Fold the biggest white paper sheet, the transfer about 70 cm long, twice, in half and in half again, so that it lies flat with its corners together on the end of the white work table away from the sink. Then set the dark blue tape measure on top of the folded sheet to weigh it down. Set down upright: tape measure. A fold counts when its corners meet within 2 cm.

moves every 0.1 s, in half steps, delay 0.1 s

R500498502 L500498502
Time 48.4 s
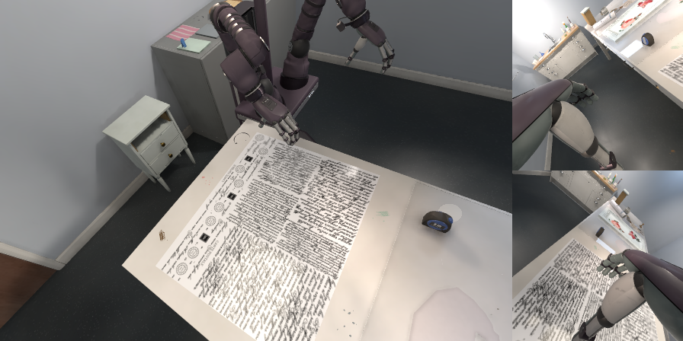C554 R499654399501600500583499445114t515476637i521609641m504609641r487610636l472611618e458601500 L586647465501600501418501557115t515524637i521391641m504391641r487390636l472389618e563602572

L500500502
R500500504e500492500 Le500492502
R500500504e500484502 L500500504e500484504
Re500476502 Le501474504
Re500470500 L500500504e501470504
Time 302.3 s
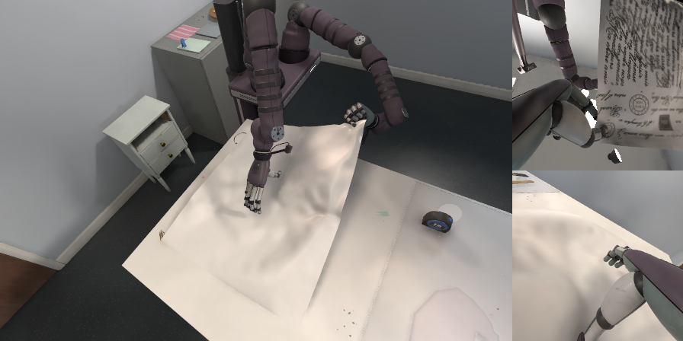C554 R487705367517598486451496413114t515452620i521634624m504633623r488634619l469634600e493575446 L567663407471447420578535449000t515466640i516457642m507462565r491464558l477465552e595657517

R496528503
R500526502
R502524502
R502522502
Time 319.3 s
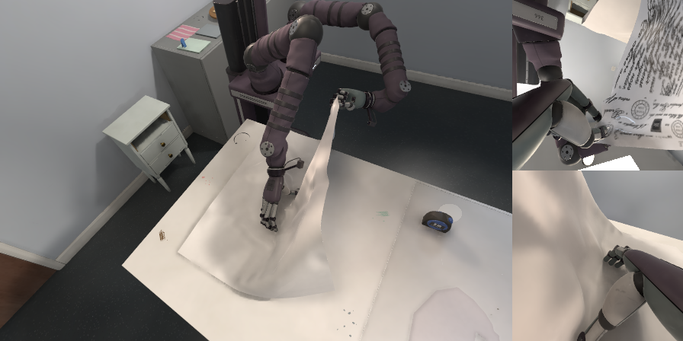C554 R503713352532590472445494417114t516452620i521634624m504634623r488634618l469634600e526596440 L551653423441445440580471448000t513466640i516458641m507462565r491464558l477465552e601630523

hold
Rt500501501
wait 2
Rt499501501
L498498504
R502502502498500498500m500499501r499498502 L495498507498500498500
L489498511495500493500
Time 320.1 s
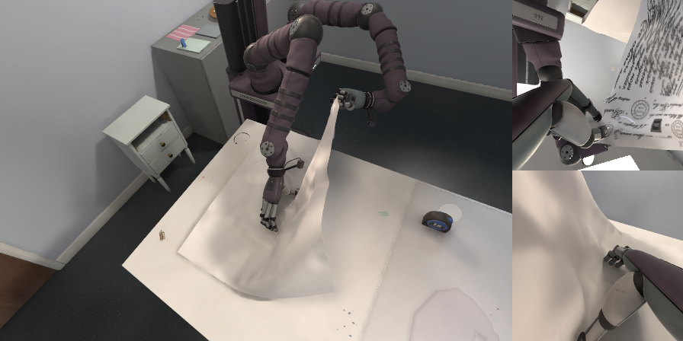C554 R503712352532590472445494417114t515452620i521634624m504634623r487635619l469634600e526596440 L551653423441445440580471448000t513466640i516458641m507462565r491464558l477465552e601630523

R502502502497500496500 L484498516493500489500
R502502502497500496500 L479498520492500487500
R502502502495500495500m500499500 L479498524490500487500
R502502502495500493500 L479500526490502485500
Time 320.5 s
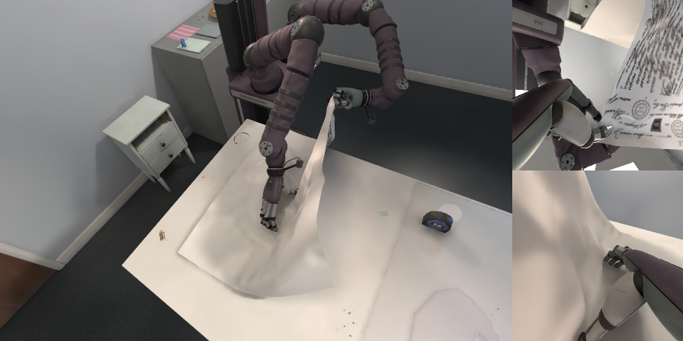C554 R503712352534589470445493417114t515452620i521634624m504633624r488634619l469634600e527597440 L548653426438446442578464449000t513466640i516458641m507462565r491464558l477465552e601627524

R502502502495500493500 L477502525490502485500
R501502504495500493500m500501500r499499500 L475502525490500483500
L475504525488500482500
R502502502497500494500 L477506525488500482500
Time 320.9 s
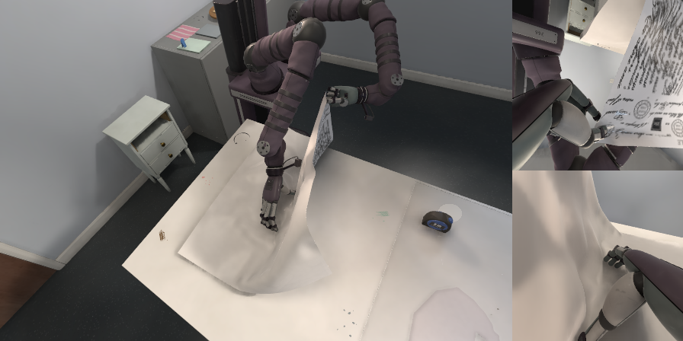C554 R503712352537587468445493417114t515452620i521634624m504633624r488634619l469634600e529598440 L544654430433449446574454451000t513466640i516458641m507462565r491464558l477465552e601622526

R500502502495500493500 L477508523490500485500
R500500502t500502502 L477506521492500487500
R500500502497500496500r498499501 L477508519492500487500
R502500502497500496500 L482506518491500489500
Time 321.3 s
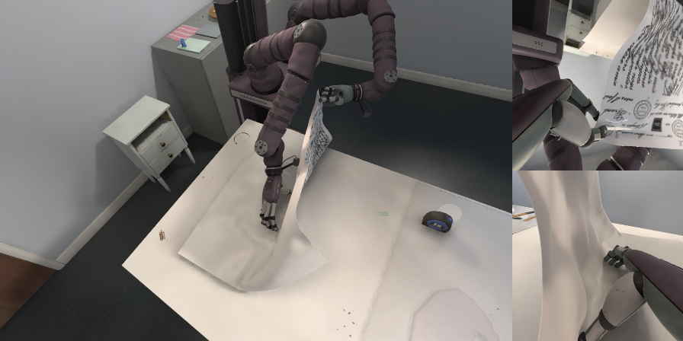C554 R504712352539585466445492417114t515452620i521634624m504633624r488634619l469634600e529599440 L539656433429452449570445455000t512466640i516458641m507462565r491464558l477465552e601617528

Rm500501499 L486506514
Rr498500501
hold
hold
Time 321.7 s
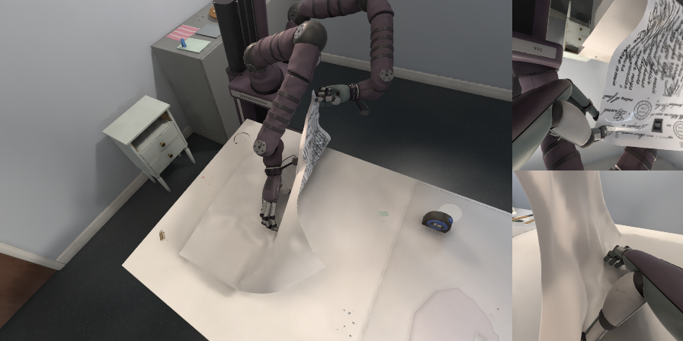C554 R504712351541584465445492417114t515452620i521634624m504634623r488634619l469634600e530600440 L537657435427453450568441456000t512466640i516458641m507462565r491464558l477465552e601615529

hold
hold
Rm500499501
Rr498500500
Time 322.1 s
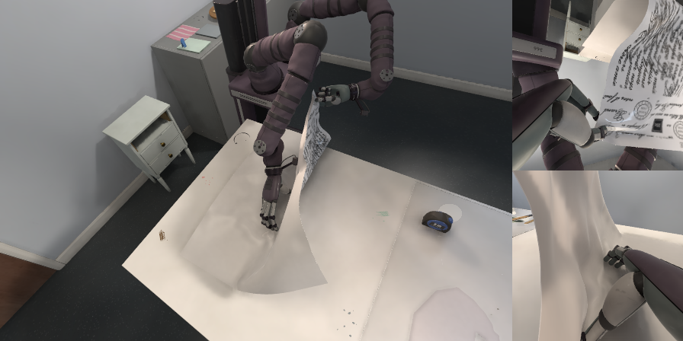C554 R504712352541584465445492417114t515452620i521634624m504634623r488634619l469634600e530600440 L537657435427453450568441456000t512466640i516458641m507462565r491464558l477465552e601615529

hold
hold
hold
hold
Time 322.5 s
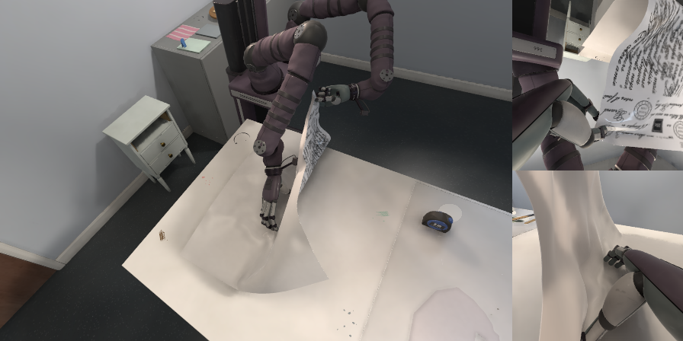C554 R504712351541584465445492417114t515452620i521634624m504634623r488634619l469634600e530600440 L537657435427453450568441456000t512466640i516458641m507462565r491464558l477465552e601615529

hold
hold
R491484507
R484464512
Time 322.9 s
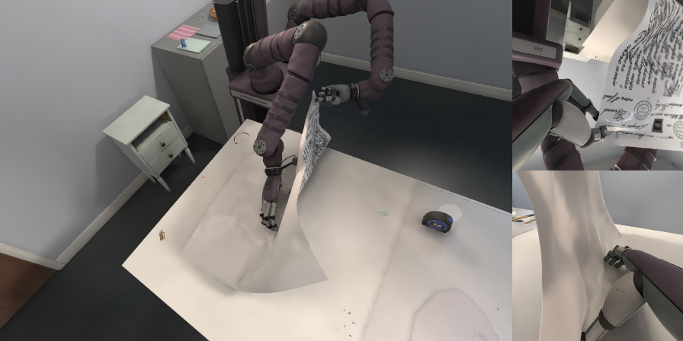C554 R504712352541584465445492417114t515452620i521634624m504634623r487634619l469634600e530600440 L537657435427453450568441456000t512466640i516458641m507462565r491464558l477465552e601615529

R476452517502502500500t500501501
R472448517502502502500t500499499r501500500 L500496504500500498500
R464456502503500504500
R452464482507498509500
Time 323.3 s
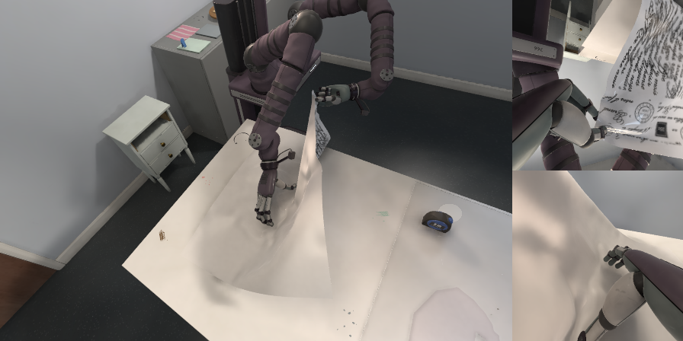C554 R499703354539585466445492417114t515453621i521634624m504633624r487634619l469634600e525591443 L537657435427454450567440456000t512466640i516458641m507462565r491464558l477465552e601614529

R437472454509498509500t500499499r501500500 L500500502
R425476434511500511500
R421480420511500511500
R422480412508500513500e451530454
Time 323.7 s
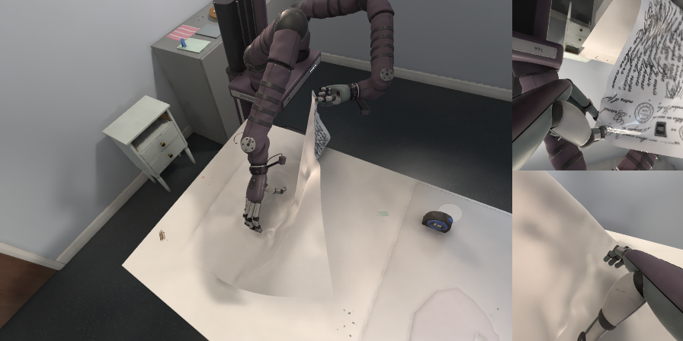C554 R489700345535589471446494416114t515452620i521634624m504633624r487634619l469634600e515589439 L537657435426454450567440456000t512466640i516458641m507462565r491464558l477465552e601614529

R428484411510500515500
R438490414512500518500
R448498419514500520500
R453504426514500520500
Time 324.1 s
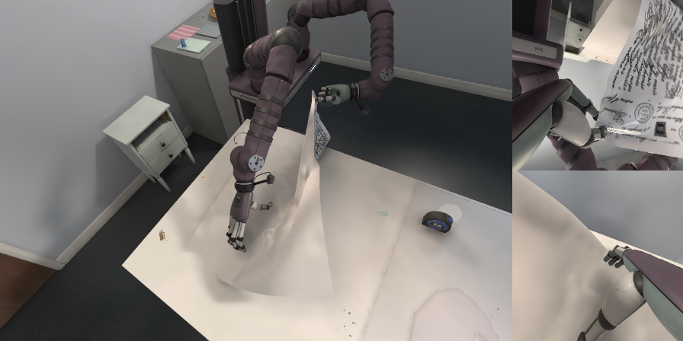C554 R476698330528593477446496416114t515452620i521634624m504633624r488634619l469634600e511597431 L537657435427454450567440456000t512466640i516458641m507462565r491464558l477465552e601614529

R456508432512498518500
R459508439510498515500
R462508445508500515500
R469510454506500513500
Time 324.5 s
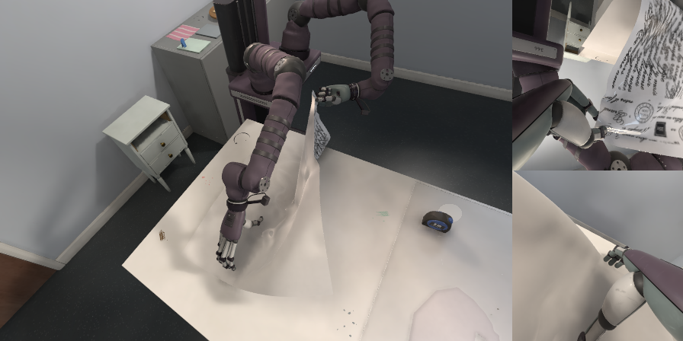C554 R467700317518597485448497415114t515452620i521634624m504633624r488634619l469634600e513615422 L537657435426454450567440456000t512466640i516458641m507462565r491464558l477465552e601614529

R482508470
R490502487
R496498500500500500500
R500496504
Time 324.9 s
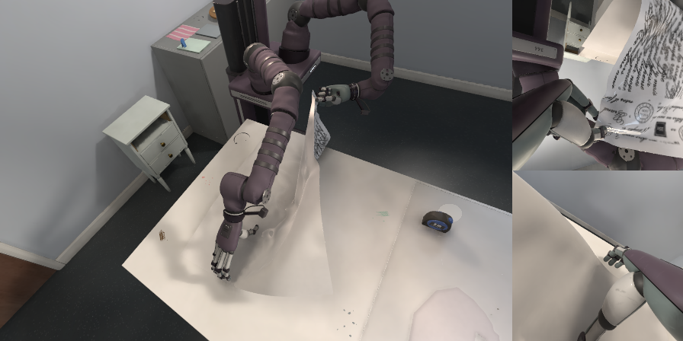C554 R464701312514598488448497415114t515452620i521634624m504633624r488634619l469634600e510624418 L537657435426454450567440456000t512466640i516458641m507462565r491464558l477465552e601614529

hold
hold
hold
hold
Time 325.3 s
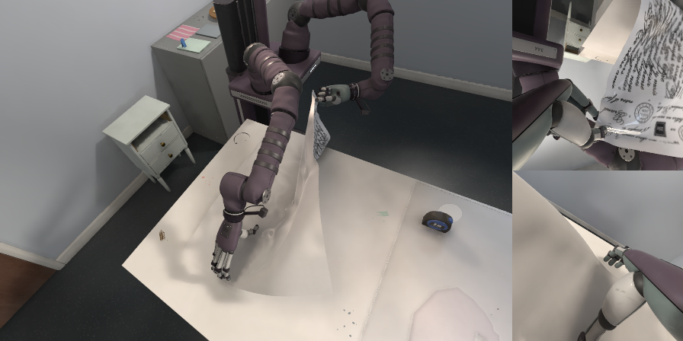C554 R464701312514598488448497415114t515452620i521634624m504633624r488634619l469634600e510624418 L537657435426454450567440456000t512466640i516458641m507462565r491464558l477465552e601614529

hold
hold
hold
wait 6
R512498499e512516499
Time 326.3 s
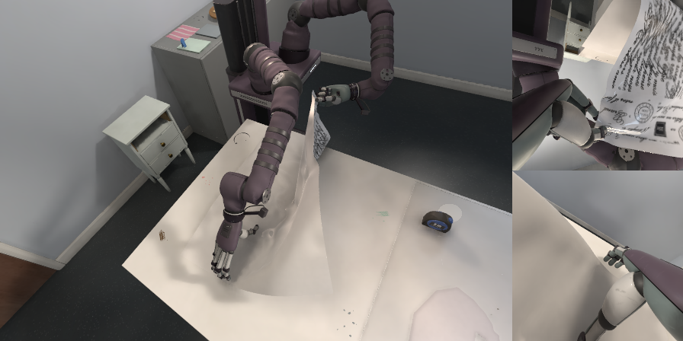C554 R464701312514598488448497415114t515452620i521634624m504633624r488634619l469634600e510624418 L537657435426454450567440456000t512466640i516458641m507462565r491464558l477465552e601614529

R525498497500500502500
R537498492
R541498491
R541498491502500502500
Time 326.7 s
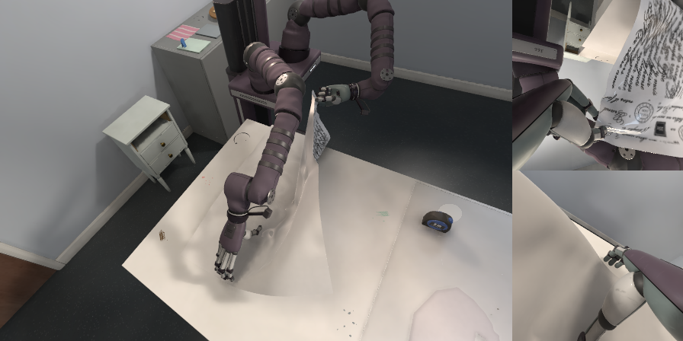C554 R467701311513598488448497415114t515452620i521634624m504633624r488634619l469634600e512626419 L537657435426454450567440456000t512466640i516458641m507462565r491464558l477465552e601614529

R541498491
R539496491502500502500
R533498494
R525500497500500502500
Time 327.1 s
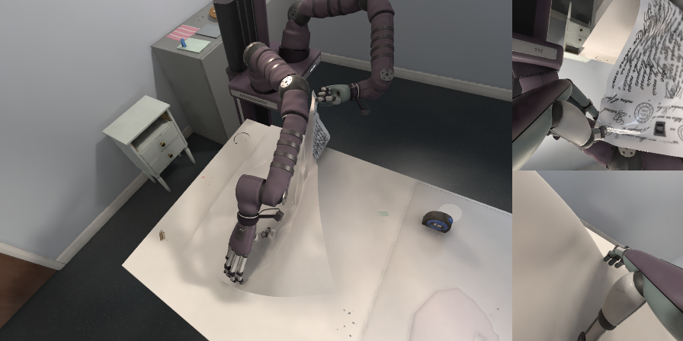C554 R475701309512599489448497415114t515452620i521634624m504633624r488634619l469634600e516629419 L537657435426454450567440456000t512466640i516458641m507462565r491464558l477465552e601614529

R514502500
R506514501500500502500
R500526502
R498536504
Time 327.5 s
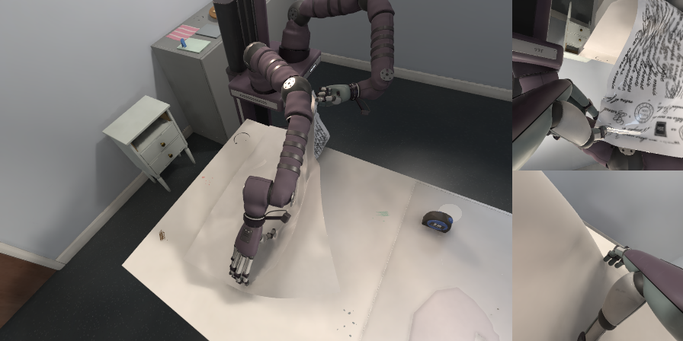C554 R478702308511599489448497415114t515452620i521634624m504633624r488634619l469634600e517631420 L537657435426454450567440456000t512466640i516458641m507462565r491464558l477465552e601614529

R498538504
R500534504
R500530504
R500524502
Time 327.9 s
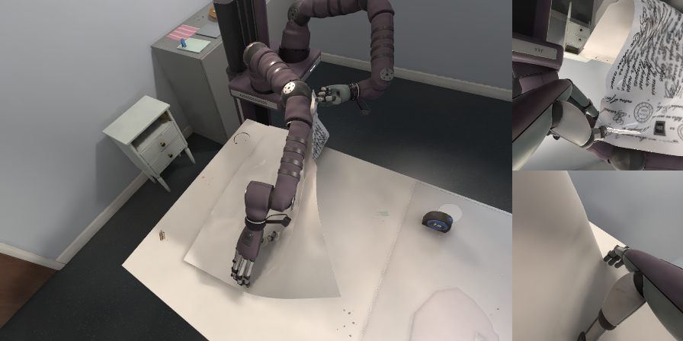C554 R478710308511599490448497415114t515452620i521634624m504633624r488634619l469634600e517635419 L537657435426454450567440456000t512466640i516458641m507462565r491464558l477465552e601614529

R500520502
hold
hold
hold
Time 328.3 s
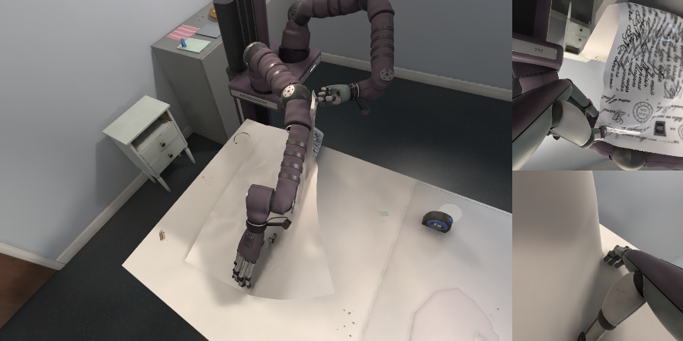C554 R478713308510599489448496415114t515452620i521634624m504633623r488634619l469634600e516637419 L537657435426454450567440456000t512466640i516458641m507462565r491464558l477465552e601614529

hold
hold
Rm500501500
hold
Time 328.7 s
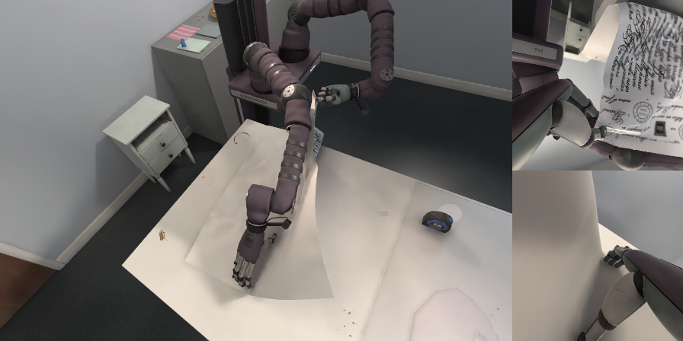C554 R478713308510599489448496415114t515452620i521634624m504633623r488634619l469634600e516637419 L537657435426454450567440456000t512466640i516458641m507462565r491464558l477465552e601614529

hold
hold
hold
Rt500501501
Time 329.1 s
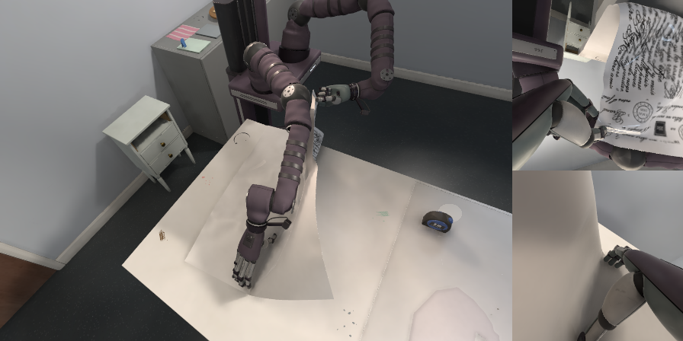C554 R478713308510599489448496415114t515452620i521634624m504634623r488634619l469634600e516637419 L537657435426454450567440456000t512466640i516458641m507462565r491464558l477465552e601614529

hold
hold
hold
hold
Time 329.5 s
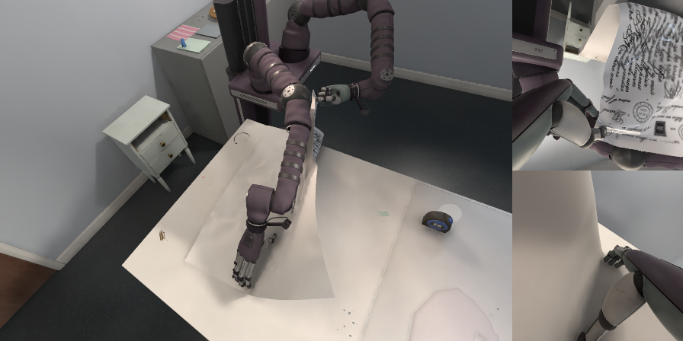C554 R478713308510599489448496415114t515452620i521634624m504634623r488634619l469634600e516637419 L537657435426454450567440456000t512466640i516458641m507462565r491464558l477465552e601614529

Rt499501501
hold
hold
hold
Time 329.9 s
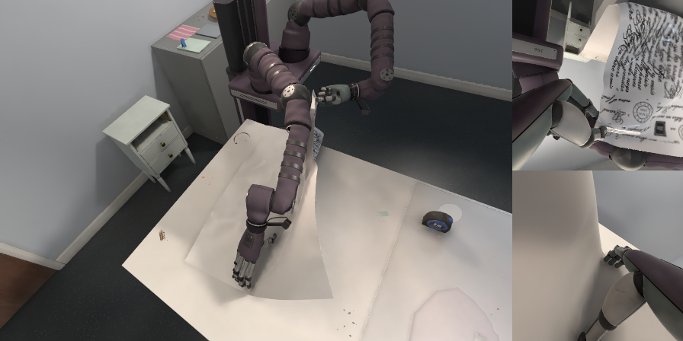C554 R478713308511599489448496415114t515452620i521634624m504634623r488634619l469634600e516637419 L537657435426454450567440456000t512466640i516458641m507462565r491464558l477465552e601614529

hold
hold
hold
R493484507
R486468512
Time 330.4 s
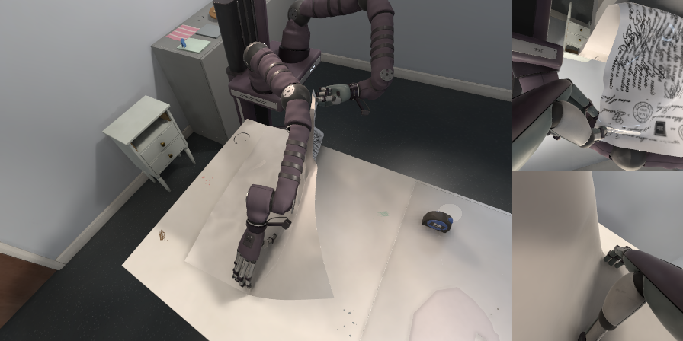C554 R478713308511599489448496415114t515452620i521634624m504634623r488634619l469634600e516637419 L537657435426454450567440456000t512466640i516458641m507462565r491464558l477465552e601614529

R478450517e500468504
R475440521t501499500m500499500
R467436526500500498500t501499499
R460432529499502496500
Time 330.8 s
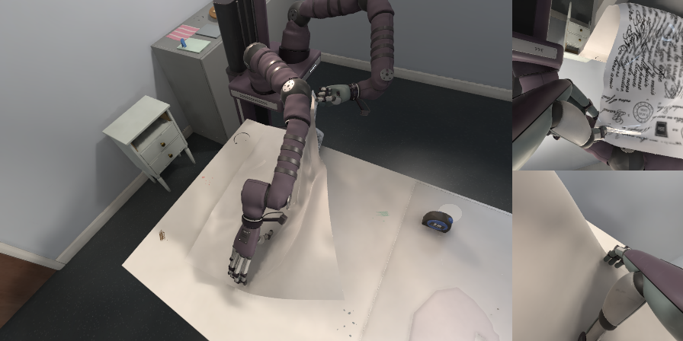C554 R475707310511599489448496415114t515452621i521634624m504634623r488634619l469634600e517631419 L537657435426454450567440456000t512466640i516458641m507462565r491464558l477465552e601614529

R453432537499504494500
R450434542499504494500
R448432546499504492500e484434514
R448428548499504492500
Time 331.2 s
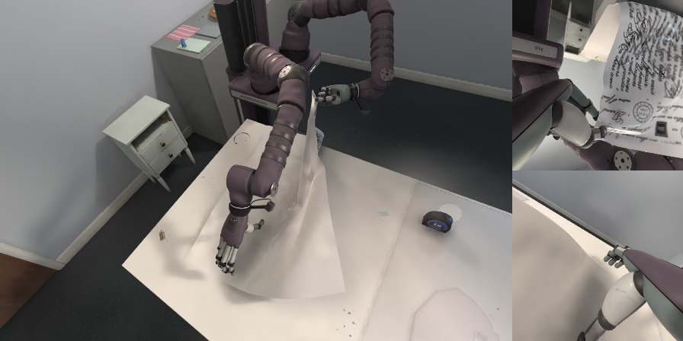C554 R467695316513598488446497416114t516452620i521634624m504633623r488634619l469634600e515619422 L537657435426454450567440456000t512466640i516458641m507462565r491464558l477465552e601614529

R446424550
R447424554
R449422558
R450420562500500500500
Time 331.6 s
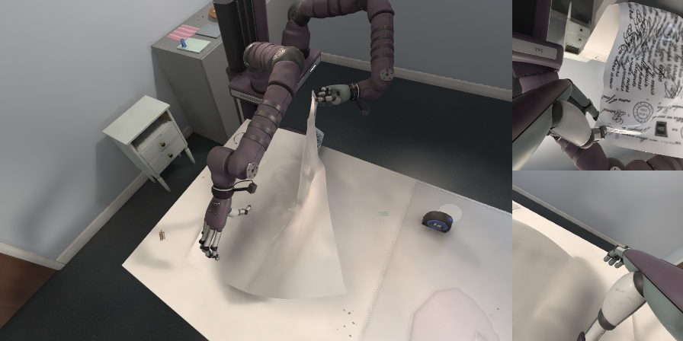C554 R457681325517598487445498417114t516452620i521634624m504633623r488634619l469634600e511603427 L537657435426454450567440456000t512466640i516458641m507462565r491464558l477465552e601614529

R450418564e484438534
R452418565
R458418561
R465418556
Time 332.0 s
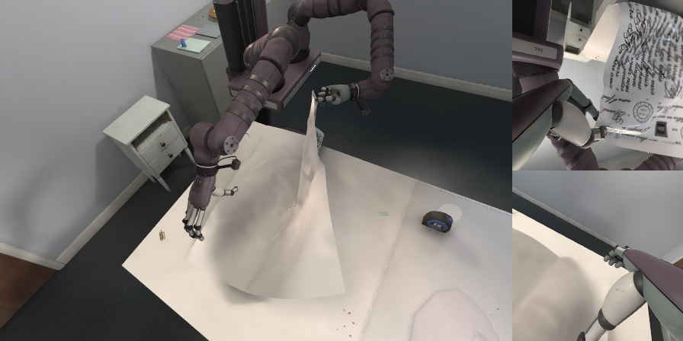C554 R449669334516598487445498417114t516452620i521634624m504633623r488634619l469634600e509594432 L537657435426454450567440456000t512466640i516458641m507462565r491464558l477465552e601614529

R471416553
R476414551e494458535
R478414548
R478414544
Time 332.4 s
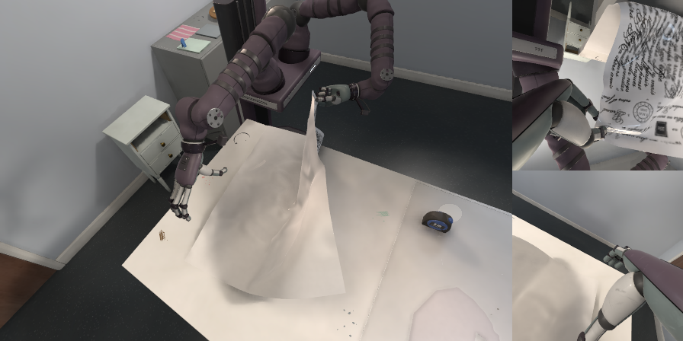C554 R444654344517598487445498417114t516452620i521634624m504633623r488634619l469634600e507585439 L537657435426454450567440456000t512466640i516458641m507462565r491464558l477465552e601614529

R481418538
R485422536e497478524
R490426533
R492430529
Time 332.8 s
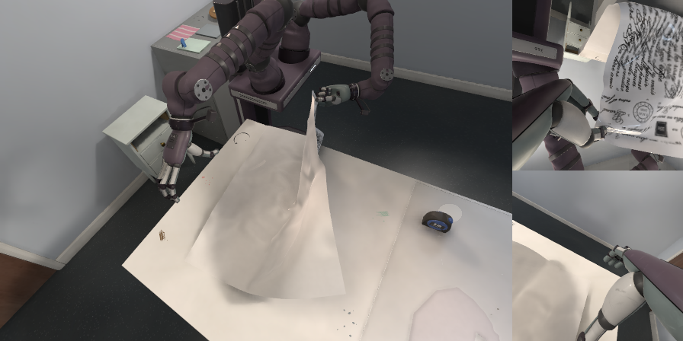C554 R441640350517598487445498417114t516452620i521634624m504633623r488634619l469634600e506579445 L537657435426454450567440456000t512466640i516458641m507462565r491464558l477465552e601614529

R495436524
R497444522
R498462516
hold
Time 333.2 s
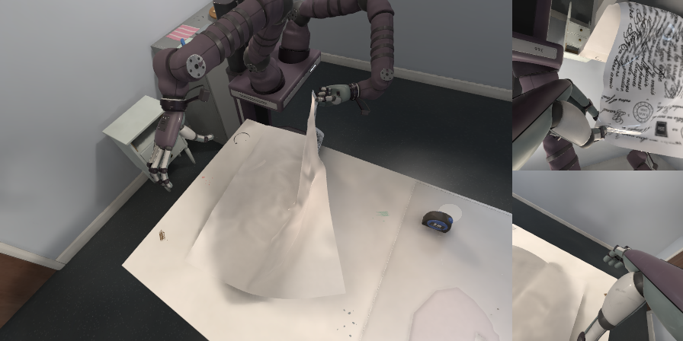C554 R440629355516598487445498417114t516452620i521634624m504633623r488634619l469634600e506576449 L537657435426454450567440456000t512466640i516458641m507462565r491464558l477465552e601614529

hold
hold
hold
hold
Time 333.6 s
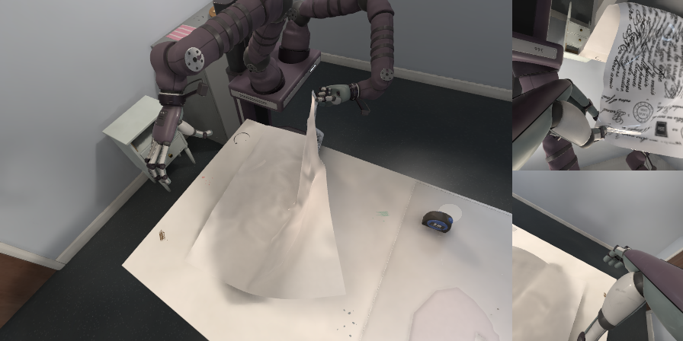C554 R440627355517598487445499417114t516452620i521634624m504633623r488634619l469634600e505575450 L537657435426454450567440456000t512466640i516458641m507462565r491464558l477465552e601614529

hold
hold
hold
Rt518513509i501504499m500503501
Rt558551512i503509497m500512502r499505500l499500500
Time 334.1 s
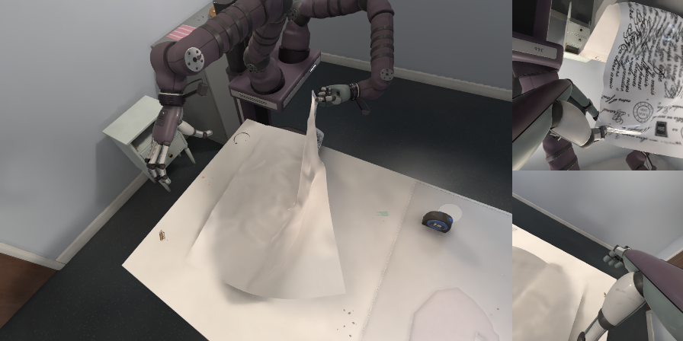C554 R440627355517598487445499417114t516452620i521634624m504633623r488634619l469634600e505575450 L537657435426454450567440456000t512466640i516458641m507462565r491464558l477465552e601614529

Rt575595495i505519491m500526499r497514499l496501499
Rt550624465i505518490m500532491r496519497l493501499
Rt494616451m500519494r495521492l492500499
Rm500505498r497512494l494501498
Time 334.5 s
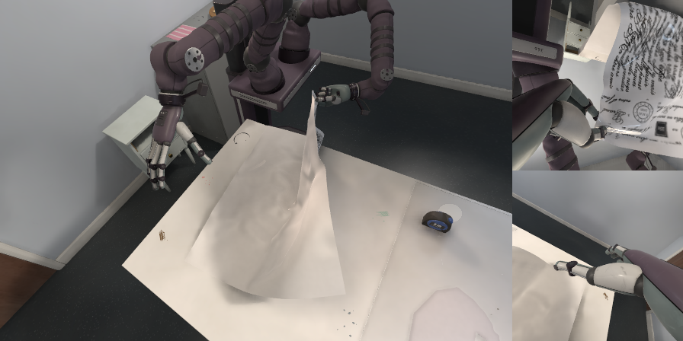C554 R440627355517598487445499417079t598566607i526655614m504666619r484653616l463634599e505575450 L537657435426454450567440456000t512466640i516458641m507462565r491464558l477465552e601614529

Rt473531486i500503497m500501500
Rt486508499i500503497m500503498l499502497
Rt491504500r500500499
Rt494501502i500498502m500498502r500499502l503499501
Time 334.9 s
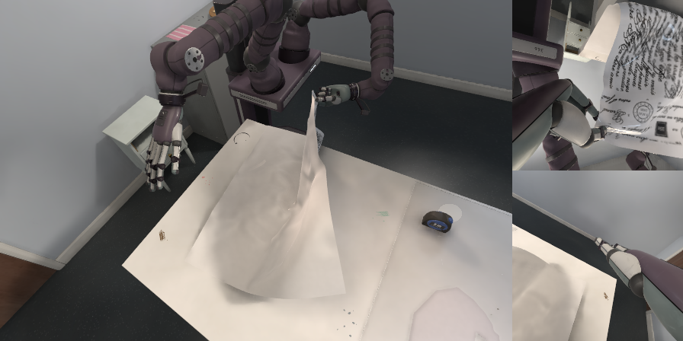C554 R440627355517598487445499417033t565617583i527659610m504670617r482661612l459635597e505575450 L537657435426454450567440456000t512466640i516458641m507462565r491464558l477465552e601614529

Rt497501501m500499501r500498503l503499501
Rm500499501r500498502
Ri500499502m500499501r500501498l501499501
Rr500501498
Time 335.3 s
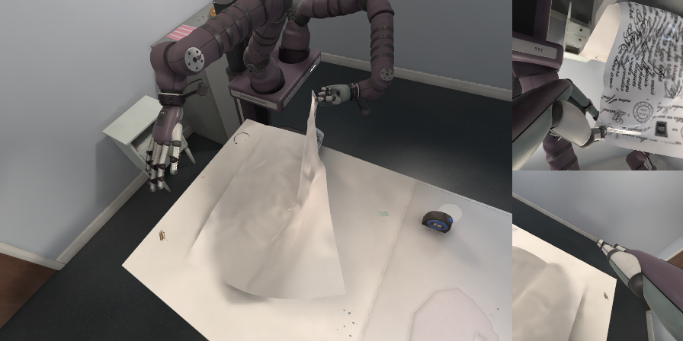C554 R440627355517598487445499417030t561618584i527656613m504669618r482657617l462634598e505575450 L537657435426454450567440456000t512466640i516458641m507462565r491464558l477465552e601614529

Ri499498502r500502498
Ri499497503l501499501
Ri499497503r500502498
Ri500498502r500501498l500499501
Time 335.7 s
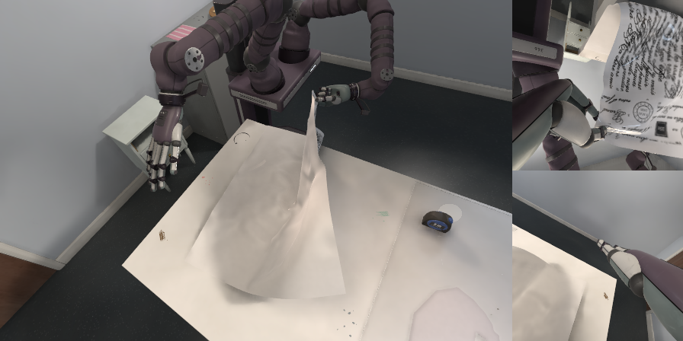C554 R440627355517598487445499417028t561618584i526653616m504668619r482658615l463633599e505575450 L537657435426454450567440456000t512466640i516458641m507462565r491464558l477465552e601614529

Rr500501498l500499501
Rr500501498l500499501
Rr500502498l500499501
Rr500502498l500499501
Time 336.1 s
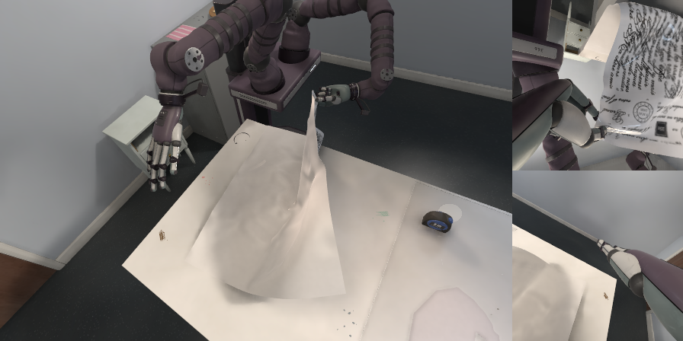C554 R440627355517598487445499417027t561618584i526652617m504668619r482656618l463632600e505575450 L537657435426454450567440456000t512466640i516458641m507462565r491464558l477465552e601614529

Rl500499501
R500498504498498500500r500501498l500499501
R503502506498492500500r500501498l500499501
R505504511496484501500l500499501
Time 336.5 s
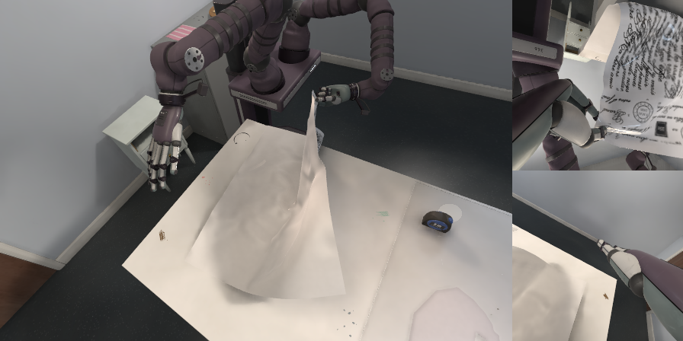C554 R440627355517598487446498416027t561618584i526652617m504668619r482658615l463631601e505575450 L537657435426454450567440456000t512466640i516458641m507462565r491464558l477465552e601614529

R506508513496478501500l500499501
R506510513496476503500r500499500l500499501
R508514513496474503500r500499501e478484517
R510518513496470503500r500498502l500499501
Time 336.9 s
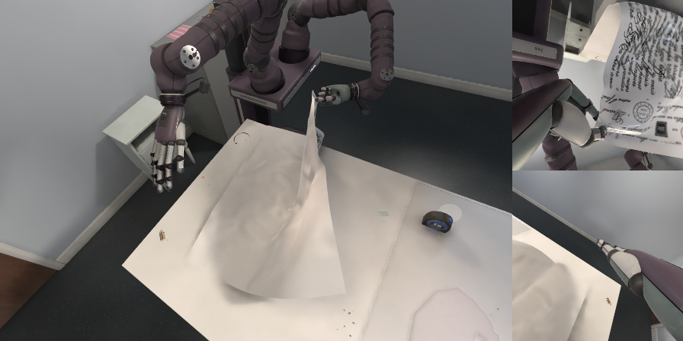C554 R441629357517598487457496410027t561618584i526652617m504668619r482658615l463630602e502572453 L537657435426454450567440456000t512466640i516458641m507462565r491464558l477465552e601614529

R512520514494468503500r500498502
R514524514494466503500r500499501l501499501
R514528514494464503500r500499500l501499501
R516534514494462503500
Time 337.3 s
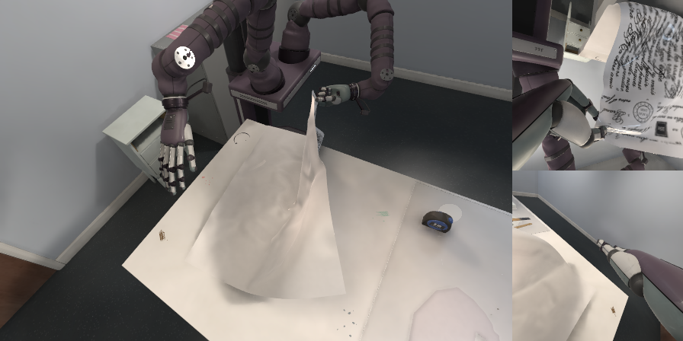C554 R443633358517598487476492403027t561618584i526652617m504668619r482656616l464629603e497568457 L537657435426454450567440456000t512466640i516458641m507462565r491464558l477465552e601614529

R517538512494462503500l500499501
R519542510494462503500r500500501l500499501
R519546510494460503500r500499501l500499501
R519550508492460503500r500500501l500499501
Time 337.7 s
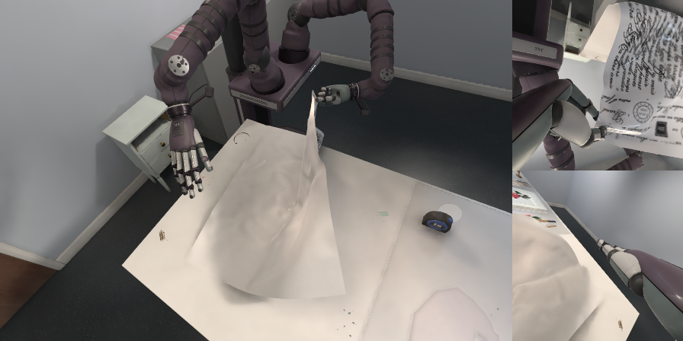C554 R447640360518598488499488401027t561618584i526652617m504668619r482656616l464628605e487565461 L537657435426454450567440456000t512466640i516458641m507462565r491464558l477465552e601614529

R517550508494462503500l500499501
R517548510494466503500r500501499l500499501e381502532
R517544510493464505500l500499501e349512548
R523548509491462505500l500499501e335528544
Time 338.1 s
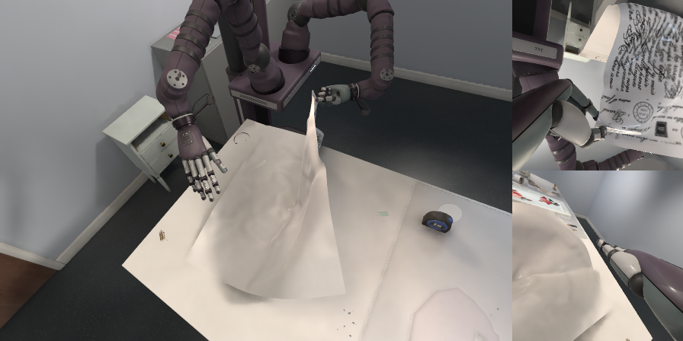C554 R449649361518598488522484404027t561618584i526652617m504668619r482655617l464627606e472565465 L537657435426454450567440456000t512466640i516458641m507462565r491464558l477465552e601614529

R522552505489458505500l500499501
R526556503489458505500l500499501
R526562503491458505500l500499501
R526564505491460505500l500499501
